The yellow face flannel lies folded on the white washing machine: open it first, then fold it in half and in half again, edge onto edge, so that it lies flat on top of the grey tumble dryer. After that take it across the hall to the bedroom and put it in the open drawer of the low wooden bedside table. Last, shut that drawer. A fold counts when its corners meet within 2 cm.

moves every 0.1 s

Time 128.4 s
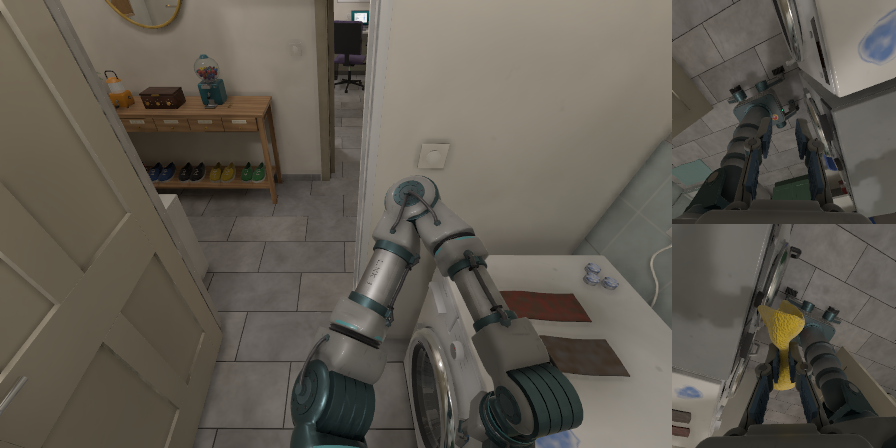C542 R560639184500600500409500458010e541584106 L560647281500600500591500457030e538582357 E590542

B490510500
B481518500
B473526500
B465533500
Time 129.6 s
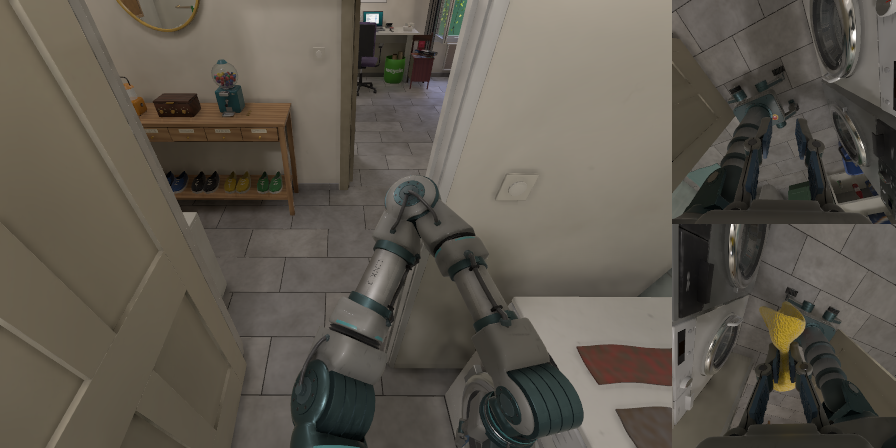C542 R560639184500600500409500458010e542584106 L560647281500600500590500457030e538582356 E590542

B471527500
L500498497 B479519500
B488511500
hold
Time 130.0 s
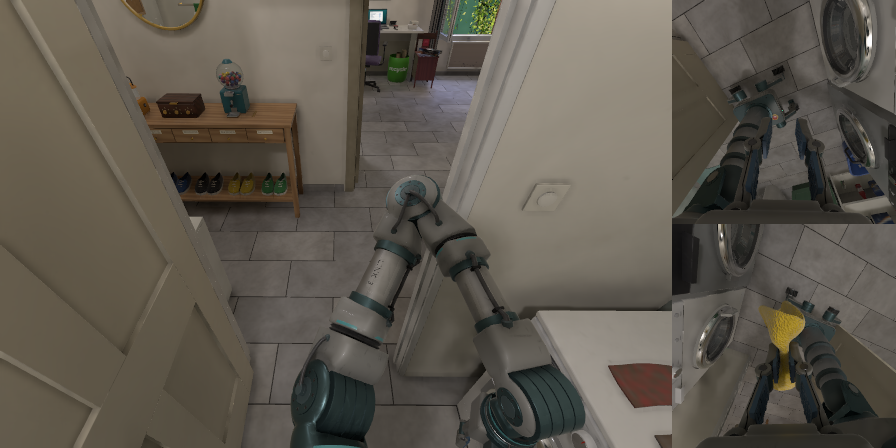C543 R560639182500600500409500458010e542584103 L560647279500600500591500457030e539581353 E590542

B500503500
B501506500
B501511500
B500514500
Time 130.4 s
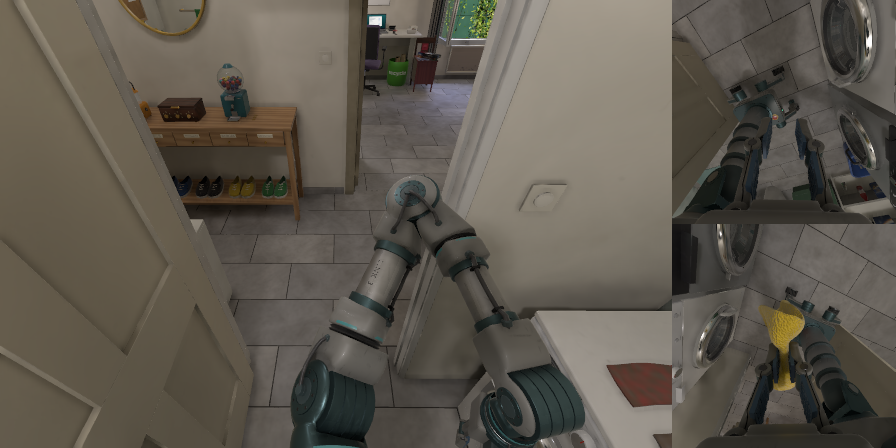C542 R560640185500600501409500458010e541584108 L560647282500600501590501457030e537582358 E590542

B499518500
B499522500
B500525500
B500527499
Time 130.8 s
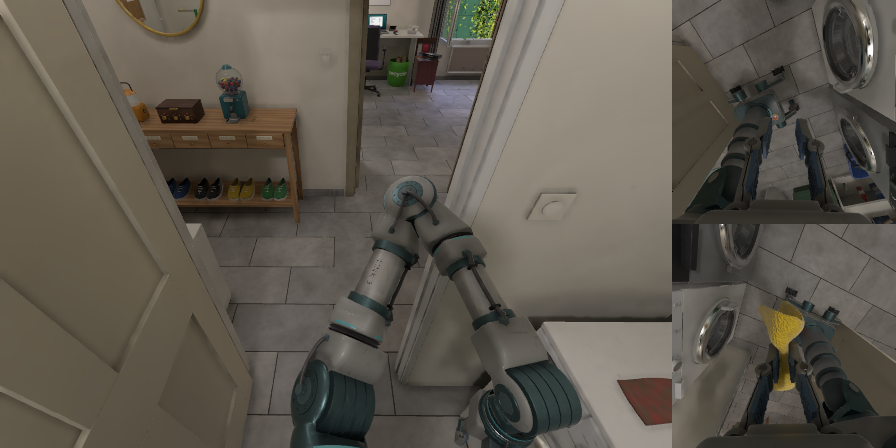C542 R560639185500600500409500458010e542584108 L560647282500600501591500457030e537582358 E590542

B499530499
B499534500
B499538500
B499542500
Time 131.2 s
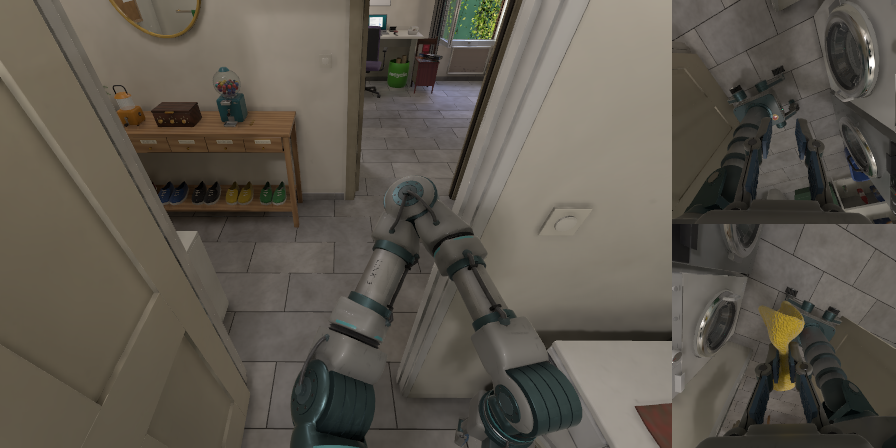C542 R560639185500600500409500458010e542584108 L560647282500600501590501457030e537582359 E590542

B499544500
B499548499
B499551499
B499553500
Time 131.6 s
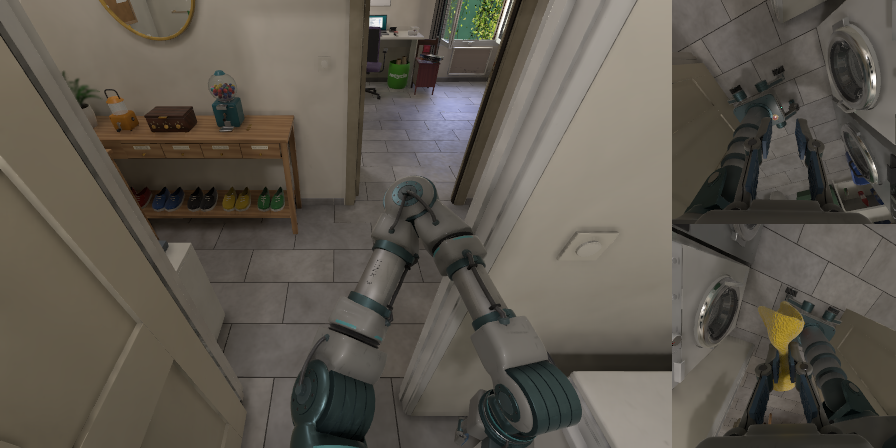C542 R560639185500600500409500458010e542584108 L560647282500600501591501457030e537582358 E590542

B499556500
B498558500
B498561499
B499562499
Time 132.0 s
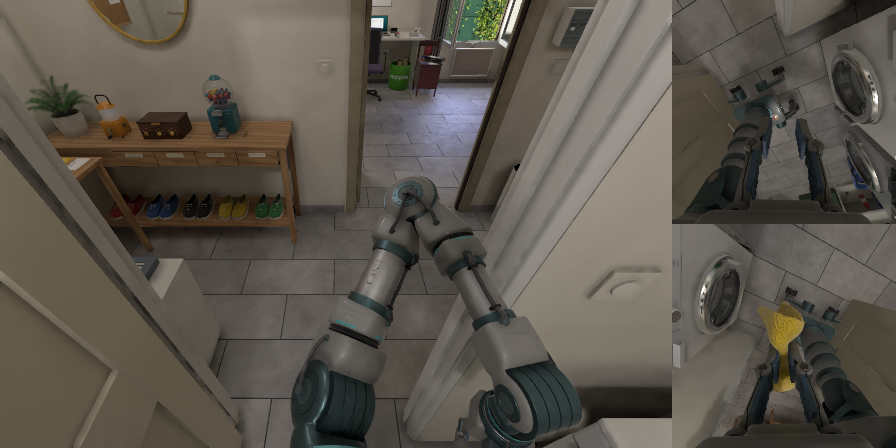C542 R560639185500600500409500458010e541584107 L560647282500600500591501457030e537582358 E590542

B499565500
B498568500
B498569499
B498570499
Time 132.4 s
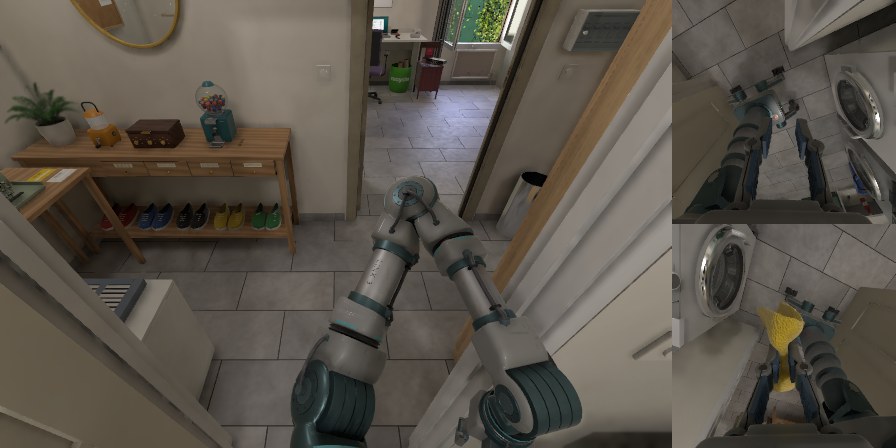C542 R560639185500600500409500458010e541584108 L560647282500600501591501457030e537582358 E590542

B498572500
B498574500
B499575499
B499575499
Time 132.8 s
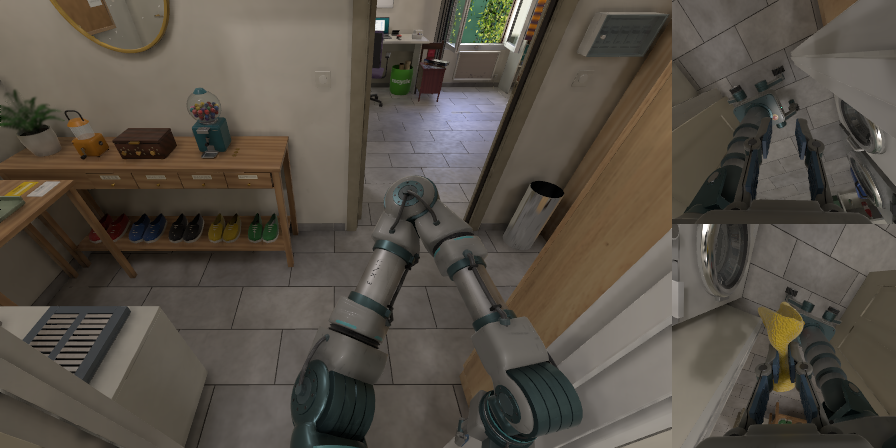C542 R560639184500600500409500458010e541584107 L560647282500600500590500457030e537582357 E590542

B498577500
B498577500
B498577499
B498577499
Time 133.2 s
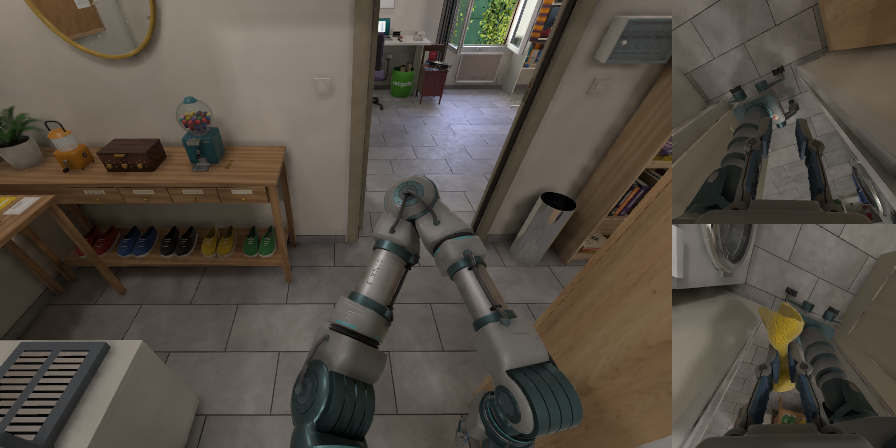C542 R560639184500600500409500458010e541584107 L560647281500600500591500457030e537582357 E590542

B498578500
B498578500
B498577499
B498577499
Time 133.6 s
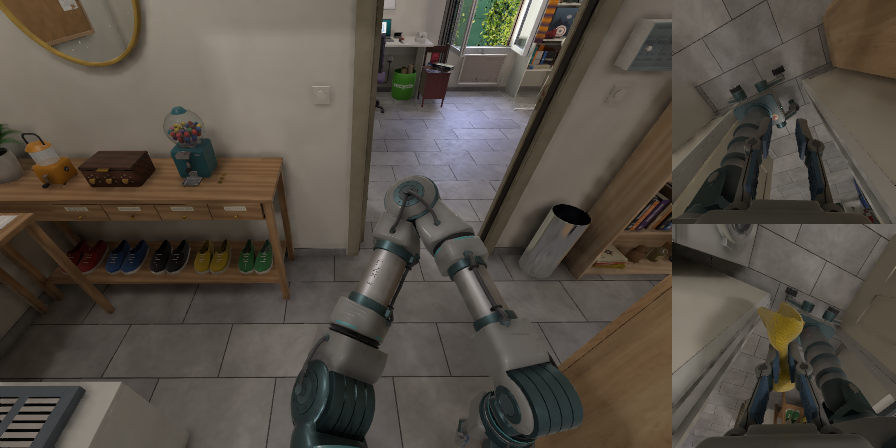C542 R560639184500600500409500458010e541584106 L560647281500600500591500457030e537582357 E590542

B498577499
B499575500
B499574500
B498574499
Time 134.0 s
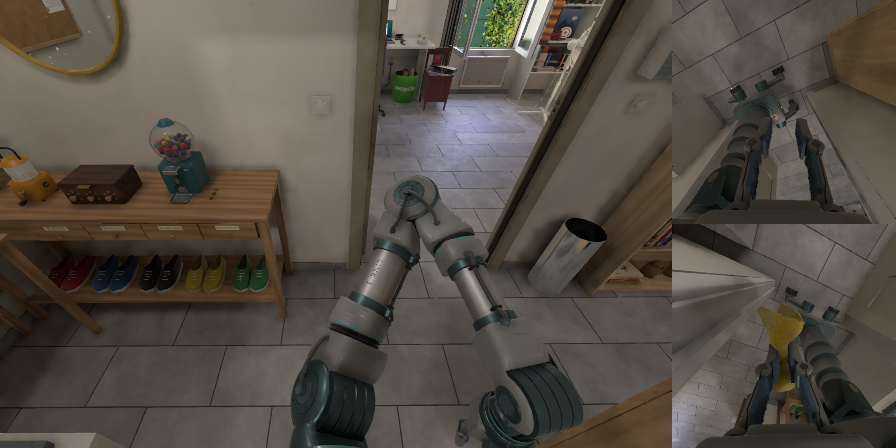C542 R560639184500600500409500458010e541584106 L560647281500600500590500457030e537582357 E590542

B498572499
B498571500
B498569500
B499566499
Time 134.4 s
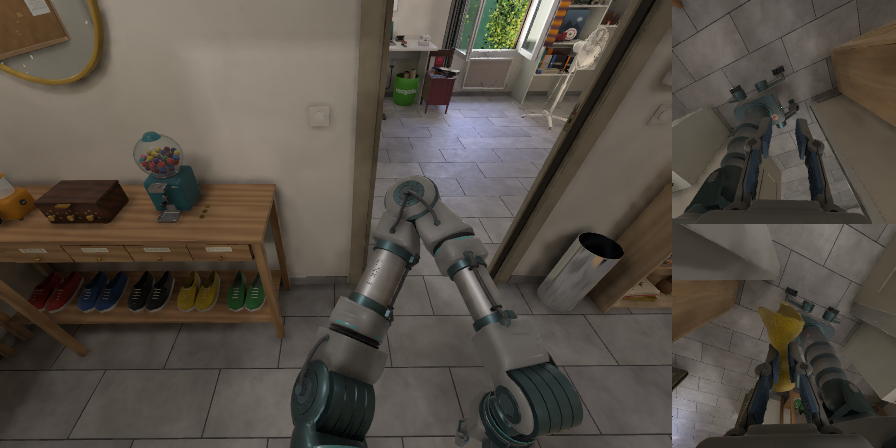C542 R560639184500600500409500458010e541584106 L560647281500600500590500457030e537582356 E590542

B499565499
B498563500
B498561500
B499558500
